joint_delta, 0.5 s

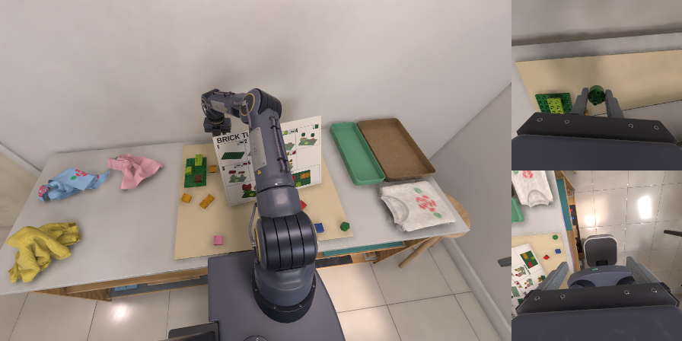R joints -32 28 22 77 -22 94 55, 376 32 485, 0 0 -100, 0 -100 0, 110. L joints 90 59 -38 47 42 65 -40, -85 777 89, 0 0 -100, 99 -17 0, 31. Torso joints 589. Base. Head 82 55. Camera -19 74 832, 8 57 -82, 99 -14 0

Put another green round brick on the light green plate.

L574486518535512491226469 B500500500
